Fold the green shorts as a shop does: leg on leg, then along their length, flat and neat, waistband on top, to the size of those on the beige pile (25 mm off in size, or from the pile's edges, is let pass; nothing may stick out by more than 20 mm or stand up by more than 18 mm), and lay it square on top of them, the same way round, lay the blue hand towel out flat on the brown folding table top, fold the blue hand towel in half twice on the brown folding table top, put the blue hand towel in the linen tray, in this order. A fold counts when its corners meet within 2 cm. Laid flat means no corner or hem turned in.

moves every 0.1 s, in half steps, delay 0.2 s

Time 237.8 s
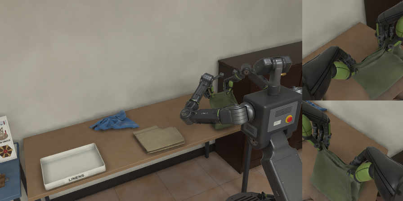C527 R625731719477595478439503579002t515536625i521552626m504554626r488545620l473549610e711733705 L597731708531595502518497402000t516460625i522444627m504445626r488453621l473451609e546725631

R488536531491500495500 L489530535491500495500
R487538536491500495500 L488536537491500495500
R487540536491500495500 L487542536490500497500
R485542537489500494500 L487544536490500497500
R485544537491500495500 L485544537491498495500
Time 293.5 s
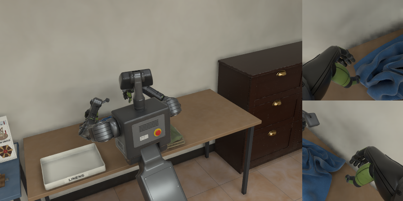C527 R442742734487598517443479579035t515522624i521571625m504572625r488572622l473574609e526739690 L375775718499600501569502428042t515482624i521425625m504425625r487424622l472422609e387739623

hold
hold
L498496496500500500500
L498498496
hold
hold
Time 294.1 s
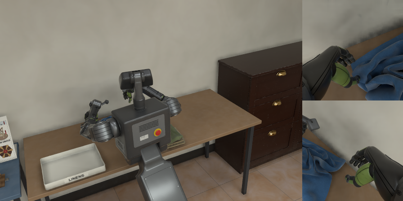C527 R442742733487598517443479579035t515522624i521571625m504572625r488572622l473574609e526739690 L374779719500600500569500428042t515482624i521425625m504425625r487424622l472422609e389738624

L501502498
L500508500500498500500
L499512502500496500500
L496516505500496500500
L495518506500494500500
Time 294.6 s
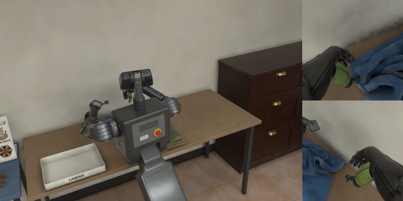C527 R442742733487598517443479579035t515522624i521571625m504572625r488572622l473574609e526739690 L374780720500600500570500429042t515482624i521425625m504425625r487424622l472422609e389738625

L494518508
L494518508502496501500e511482514
L492516509502496501500
L491512505
L493512502500498500500t501498501
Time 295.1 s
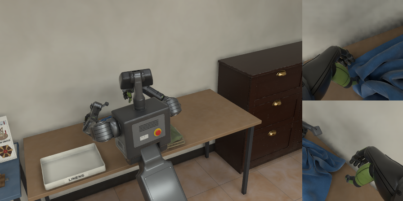C527 R442741733487598517443479579035t515522624i521571625m504572625r488572622l473574609e526739690 L373785723500600500573500432044t514483624i521425625m504425625r487424622l472422609e393736628

L496512499t502496501
hold
Lt503493500
Lt503492500
Lt502496500i500504500m500505500r500505500l500506500
L498512496502498501500t502498499
Li500504500m500505500r500505500l500505500
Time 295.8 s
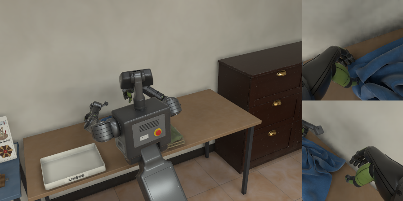C527 R442742733487598517443479579035t515522624i521571625m504572625r488572622l473574609e526739690 L372786724500600500574500433046t514486625i521425625m504425625r487424622l472422609e395733630

Lt502498500i500504500m500505500r500505500l500505500
Lt502498500i500504500m500505500r500505500l500505500
Li500504500m500505500r500505500l500505500
Lt502498500i500504500m500505500r500505500l500505500
Li500504500m500505500r500505500l500505500
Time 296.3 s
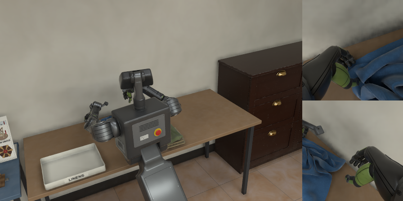C527 R442742733487598517443479579035t515522624i521571625m504572625r488572622l473574609e526739690 L372786724500600500574500433040t513487624i521431625m504433625r487433622l472431609e395733630

Li500504500m500505500r500505500l500505500
Li500504500m500505500r500505500l500505500
Li500504500m500505500r500505500l500505500
Li500504500m500505500r500505500l500505500
Li500504500m500505500r500505500l500505500
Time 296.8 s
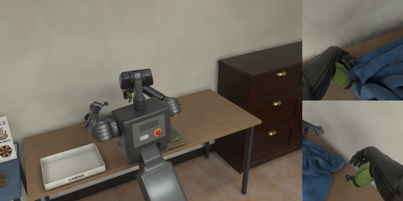C527 R442742733487598517443479579035t515522624i521571625m504572625r488572622l473574609e526739690 L372786724500600500574500433033t513487624i521437625m504440625r487440622l472439609e395733630

Li500505500m500505500r500505500l501505500
Li500505500m500505500r500505500l501505500
Li500505500m500505500r500506500l500505500
Li500505500m500506500r500505500l500505500
Li500505500l500503500
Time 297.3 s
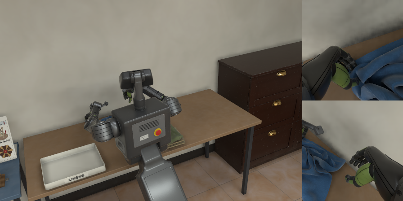C527 R442742733487598517443479579035t515522624i521571625m504572625r488572622l473574609e526739690 L372786724500600500574500433026t513487624i521444625m504448626r487448622l473447609e395733630

Li500505499
Lt502494501i500505499
Lt503480498i499506497m501503498
Lt504467494i498512495m501506496
Lt505459488i498516492m501508495
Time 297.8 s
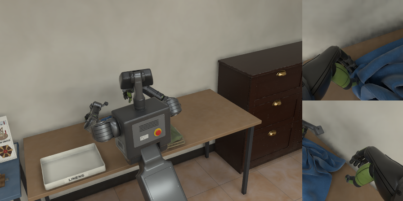C527 R442742733487598517443479579035t515522624i521571625m504572625r488572622l473574609e526739690 L372786724500600500574500433020t513487624i521451625m504454626r487453622l472451609e395733630

Lt504466489i499515493
L497510495t504467488i499515492
Lt504467488
Lt505466487
hold
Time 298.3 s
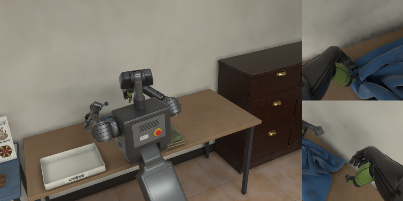C527 R442742733487598517443479579035t515522624i521571625m504572625r488572622l473574609e526739690 L372786724500600500574500433005t514475624i520455624m504455625r487453622l472451609e395733630

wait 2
L497502495e491496498
L498496493
L501486493e484494495
L502476491
L502468491502502501500
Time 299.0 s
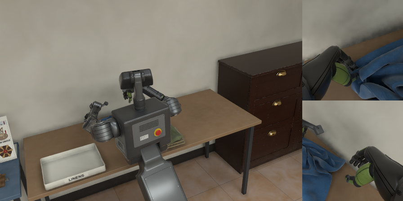C527 R442742734487598517443479579035t515522624i521571625m504572625r488572622l473574609e526739690 L372785724500600500574500433005t514474624i521454624m504454625r487453622l472451609e393732630

L503464493
L503464493503502503500
L502464494
L502464491502502501500
L499462489502502501500
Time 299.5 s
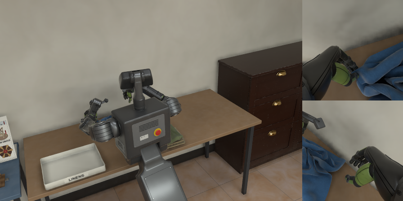C527 R442742733487598517443479579035t515522624i521571625m504572625r488572622l473574609e526739690 L372777723498600502573503432004t514473624i521454624m504454625r487453622l472451609e388732627

L500468487502502501500
L500470490502502501500
L499476492502502501500
L499480494
hold
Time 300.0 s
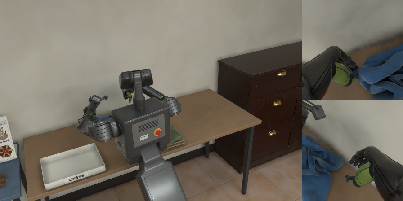C527 R442742733487598517443479579035t515522624i521571625m504572625r488572622l473574609e526739690 L372768721497600504572505431004t515473624i521454624m504454625r487453622l472451609e384731625

L500494497
hold
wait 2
R507496495498502506500 L504484495502502501500
R518492494496504512500 L508470493503504503500
R529490490495506516500 L512456489506504505500
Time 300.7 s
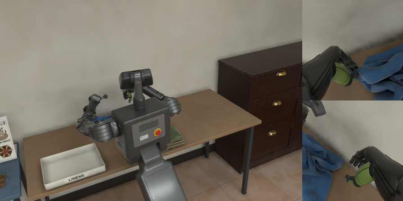C527 R442742733487598517443479579035t515522624i521571625m504572625r488572622l473574609e526739690 L372766720497600504572505431004t515473624i521454624m504454625r487453622l472451609e384731625

R536490488491508521500 L515446484505504507500e481488492
R540486489488510524500 L517438483505506507500
R543484488489512527500 L515432481508506506500
R540484489489512527500 L517428483508506506500
R536486488489510527500 L515428481508508506500
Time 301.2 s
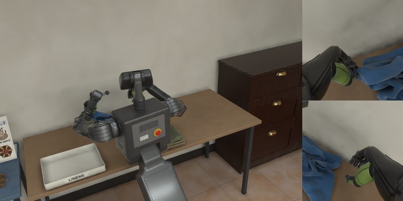C527 R450739731469595511453476585035t515522624i521571625m504572625r488572622l473574609e536742686 L376753718491599509568513428004t515473624i521453624m504454625r487453622l472451609e379729623

R533486488489510527500 L518426481508508506500
R529486487490510525500 L516426480508506506500
R524486486490510522500 L518422481509506508500e488472498
R520486485491508521500 L517422483511506509500
R519486487491508521500 L515422481512506510500
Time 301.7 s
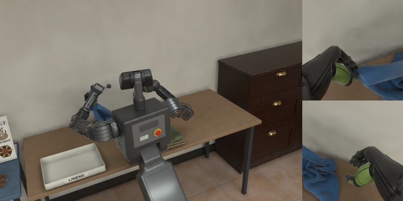C527 R459735728447585505469475592035t515522624i521571625m504572625r488572622l473574609e547747679 L381733713486597518562523425004t515472624i521453625m504454625r487453622l472451609e375724621

R519488487491508521500 L514420480514506509500
R519486487492508519500 L514418480514508509500
R517486488492508519500 L512416479514508511500
R513488487491508521500 L509418479512506510500e490464500
R511488486491508521500 L507418482514506509500m501509495
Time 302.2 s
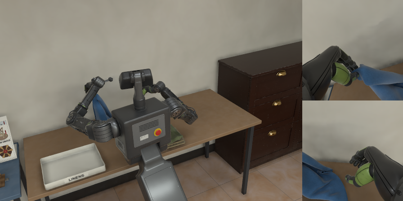C527 R464731725432573504481478596035t515522624i521571625m504572625r488572622l473574609e553751672 L385711709479593531554538425004t515472623i521452625m504453625r487453622l472451609e372717621

R511488486492508519500 L507416482514506509500t503469488
R511488486492508519500 L508412481514506509500
R508490484492506519500 L508412484514506509500
R507488485493506518500 L507410485514508509500e497456500
R504486485495506516500 L507412485512508507500
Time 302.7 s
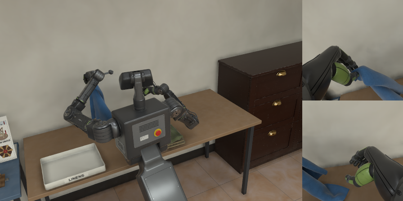C527 R467728722419559504492483598035t515522624i521571625m504572625r488572622l473574609e554757666 L387688705473586544546551428004t516471623i521452625m504453626r487453622l472451609e371708621

R504486485493506515500 L508412484512506507500
R501490483492506516500 L510414485513506506500
R500490482492508516500 L510412488515506507500
R498490480493506515500 L509416486513506506500
R498488483495506516500 L507418485513506506500e504456495
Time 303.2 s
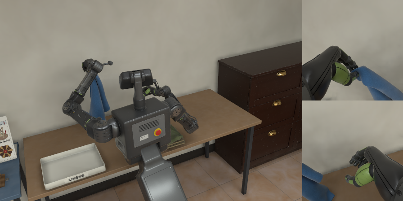C527 R468725719411546505500490599035t515522624i521571625m504572625r488572622l473574609e553762660 L389664703470578555538563432004t516470623i521451625m504452626r487453622l472451609e371696621

R495488483495506516500 L506416487513506506500
R494490485493506515500 L501418486512506507500
R494490485493506515500 L504424485512506507500
R494490485494506513500 L506430487511504506500
R493490487497504510500 L506442489510504503500
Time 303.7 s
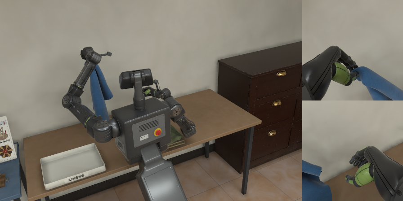C527 R467722715406532508507497600035t515522624i521571625m504572625r488572622l473574609e548767655 L391642700469569565530572438004t516470623i522451625m504452626r487453622l472451609e373684621

R493494489497502507500 L502456491507504503500
R495498493 L501476496
hold
hold
hold
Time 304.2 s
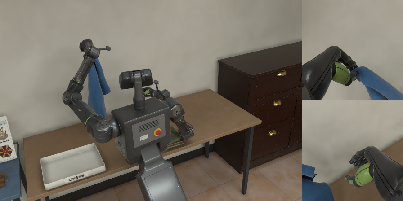C527 R466720713404526510510500599035t515522624i521571625m504572625r488572622l473574609e544770652 L392631699469565570526576441004t516470623i522451625m504452626r487453622l472451609e375678620

hold
hold
hold
hold
hold
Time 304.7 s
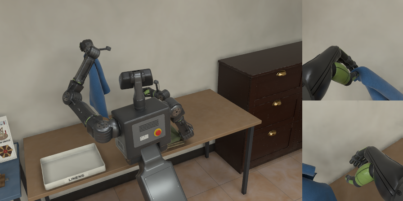C527 R466720713404526510510500599035t515522624i521571625m504572625r488572622l473574609e544770652 L392631699469564570526577441004t516470623i522451625m504452626r487453622l472451609e375678620

hold
hold
hold
hold
hold
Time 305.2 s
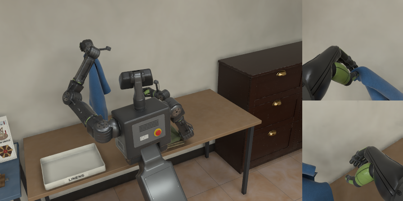C527 R466720713404526510510500599035t515522624i521571625m504572625r488572622l473574609e544770652 L392631699469564570526577441004t516470623i522451625m504452626r487453622l472451609e375678620

hold
hold
hold
hold
hold
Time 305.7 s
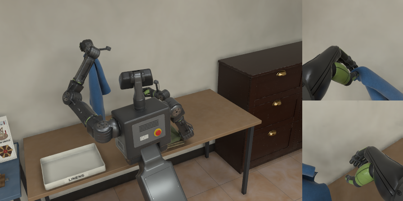C527 R466720713404526510510500599035t515522624i521571625m504572625r488572622l473574609e544770652 L392631699469564570526577441004t516470623i522451625m504452626r487453622l472451609e375678620

hold
hold
hold
hold
hold
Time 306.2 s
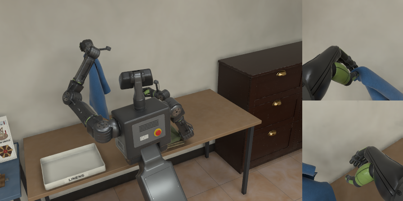C527 R466720713404526510510500599035t515522624i521571625m504572625r488572622l473574609e544770652 L392631699469564570526577441004t516470623i522451625m504452626r487453622l472451609e375678620

hold
hold
hold
hold
hold
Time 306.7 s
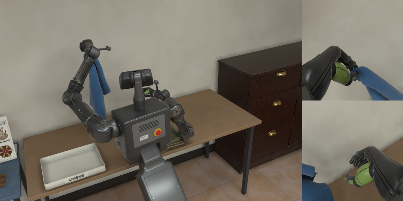C527 R466720713404526510510500599035t515522624i521571625m504572625r488572622l473574609e544770652 L392631699469564570526577441004t516470623i522451625m504452626r487453622l472451609e375678620

hold
hold
hold
hold
hold
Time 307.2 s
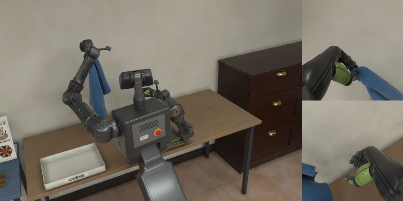C527 R466720713404526510510500599035t515522624i521571625m504572625r488572622l473574609e544770652 L392631699469564570526577441004t516470623i522451625m504452626r487453622l472451609e375678620

hold
hold
hold
hold
hold
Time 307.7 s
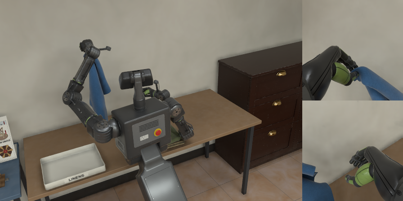C527 R466720713404526510510500599035t515522624i521571625m504572625r488572622l473574609e544770652 L392631699469564570526577441004t516470623i522451625m504452626r487453622l472451609e375678620

hold
hold
hold
Re507500503
Re535484508
Re563466515
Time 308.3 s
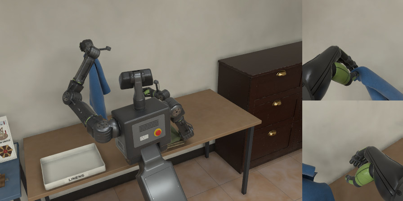C527 R466720713404526510510500599035t515522624i521571625m504572625r488572622l473574609e544770652 L392631699469564570526577441004t516470623i522451625m504452626r487453622l472451609e375678620

Re573454518
Re571448517
Re566444517
Re560440518
Re555438519
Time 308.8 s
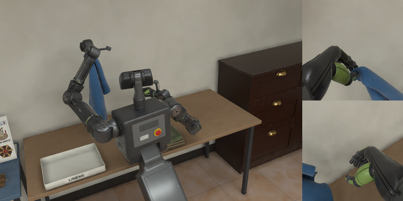C527 R466721713404526510510501599035t515522624i521571625m504572625r488572622l473574609e559761656 L392631699469564570526576441004t516470623i522451625m504452626r487453622l472451609e375678620

Re550436518
Re544436515 L498498496
Re536442513
Re518468507
R498498496
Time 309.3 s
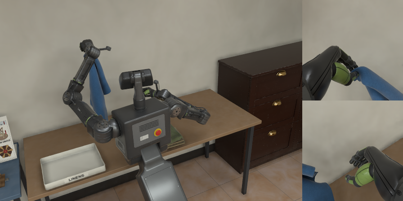C527 R466721713404526510510501599035t515522624i521571625m504572625r488572622l473574609e573744661 L392631699469564570526576441004t516470623i522451625m504452626r487453622l472451609e375678620

hold
hold
hold
hold
hold
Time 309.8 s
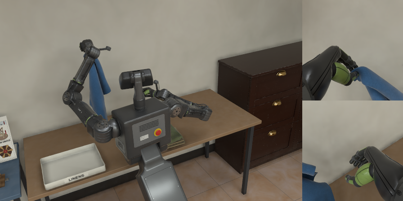C527 R466721713404526510510501599035t515522624i521571625m504572625r488572622l473574609e575740662 L392631699469564570526576441004t516470623i522451625m504452626r487453622l472451609e375678620

hold
hold
hold
hold
hold
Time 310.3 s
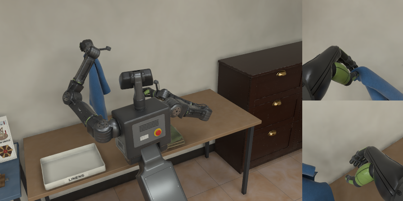C527 R466721713404526510510501599035t515522624i521571625m504572625r488572622l473574609e575740662 L392631699469564570526576441004t516470623i522451625m504452626r487453622l472451609e375678620

hold
hold
hold
hold
hold
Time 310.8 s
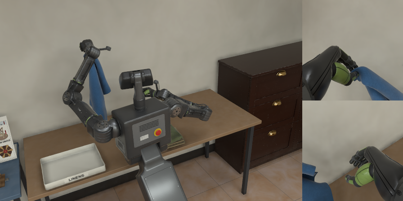C527 R466721713404526510510501599035t515522624i521571625m504572625r488572622l473574609e575740662 L392631699469564570526576441004t516470623i522451625m504452626r487453622l472451609e375678620

hold
hold
hold
hold
hold
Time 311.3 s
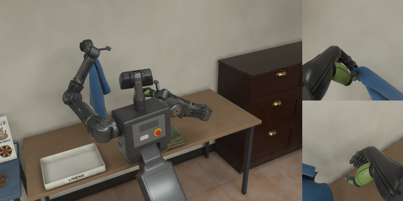C527 R466721713404526510510501599035t515522624i521571625m504572625r488572622l473574609e575740662 L392631699469564570526576441004t516470623i522451625m504452626r487453622l472451609e375678620

hold
hold
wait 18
B500499500
B499495500
B497490499
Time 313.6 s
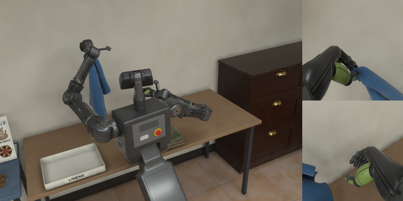C527 R466721713404526510510501599035t515522624i521571625m504572625r488572622l473574609e575740662 L392631699469564570526576441004t516470623i522451625m504452626r487453622l472451609e375678620

B495484498
B494478497
B492473496
B490468496
B489463495
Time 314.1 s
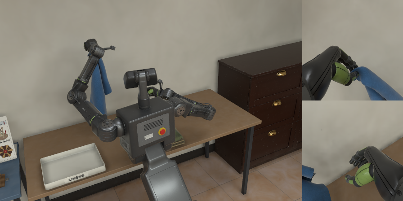C527 R474720715404526510511500599035t515522624i521571625m504572625r488572622l473574609e582740663 L400631702470564570526577441004t516470623i522451625m504452626r487453622l472451609e382678623

B488458495
B487455494
B486451494
B485447493
B484444493
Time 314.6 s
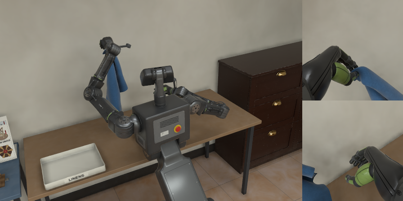C527 R500721721404526512513501599035t515522624i521571625m504572625r488572622l473574609e605740666 L425631709471564571524576440004t516470623i522451625m504452626r487453622l472451609e404678630

B483442493
B482439492
B482438492
B481437492
B481436492
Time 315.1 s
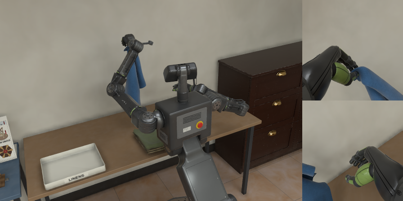C527 R536721728405526515516501599035t515522624i521571625m504572625r488572622l473574609e639740670 L461631718473564572523576440004t516470623i522451625m504452626r487453622l472451609e437678640

B481436492
B482438492
B482439492
B482439492
B483441493
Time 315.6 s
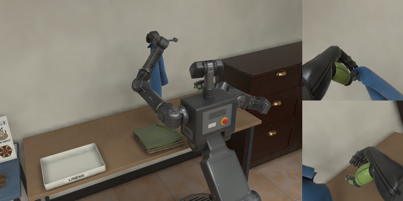C527 R576721735405526518519501598035t515522624i521571625m504572625r488572622l473574609e677740674 L501631728475564572521577439004t516470623i522451625m504452626r487453622l472451609e474678649

B484444493
B485448493
B486451494
B487454494
B488459495
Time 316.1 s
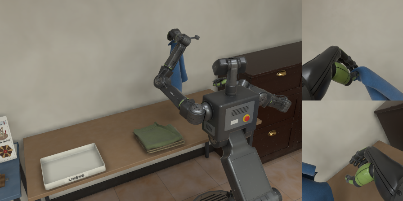C527 R608721740406526520521501598035t515522624i521571625m504572625r488572622l473574609e711740677 L533631734477564573519576438004t516470623i522451625m504452626r487453622l472451609e507678657

B489463495
B491468496
B492473497
B494479497
B495485498
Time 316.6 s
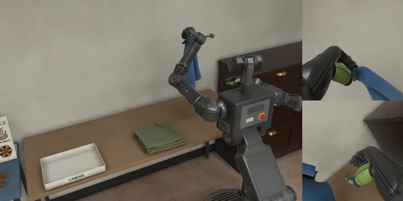C527 R635721743406526522523501597035t515522624i521571625m504572625r488572622l473574609e735740678 L560631739478564573518577438004t517470623i522451625m504452626r487453622l472451609e531678662

B497490499
B499495500
hold
hold
hold
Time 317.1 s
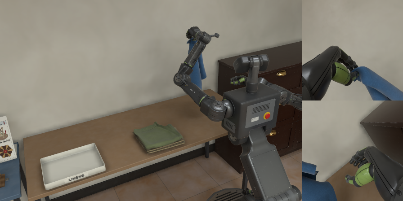C527 R642720743406526523524500597035t515522624i521571625m504572625r488572622l473574609e743740678 L567631740479564573518577438004t517470623i522451625m504452626r487453622l472451609e539678664

hold
hold
hold
hold
hold
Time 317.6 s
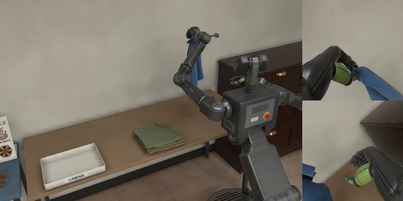C527 R641721744406526523524501597035t515522624i521571625m504572625r488572622l473574609e743740678 L567631740479564573518576438004t517470623i522451625m504452626r487453622l472451609e539678664

L498498496
hold
hold
hold
hold
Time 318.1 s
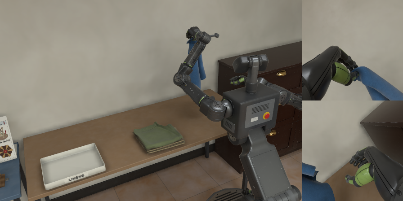C527 R641721744406526523524501597035t515522624i521571625m504572625r488572622l473574609e743740678 L566631740479564573518576438004t517470623i522451625m504452626r487453622l472451609e539678664

hold
hold
hold
hold
hold
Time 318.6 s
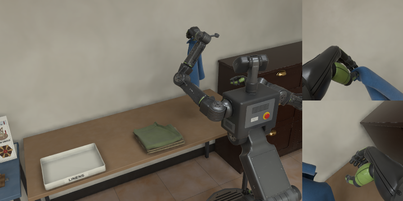C527 R641721744406526523524501597035t515522624i521571625m504572625r488572622l473574609e743740678 L566631740479564573518576438004t517470623i522451625m504452626r487453622l472451609e539678664

hold
hold
hold
hold
hold
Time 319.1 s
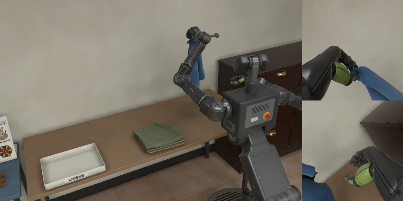C527 R641721744406526523524501597035t515522624i521571625m504572625r488572622l473574609e743740678 L566631740479564573518576438004t517470623i522451625m504452626r487453622l472451609e539678664

hold
hold
hold
hold
hold
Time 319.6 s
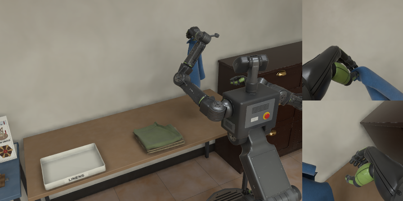C527 R641721744406526523524501597035t515522624i521571625m504572625r488572622l473574609e743740678 L566631740479564573518576438004t517470623i522451625m504452626r487453622l472451609e539678664

hold
hold
hold
hold
hold
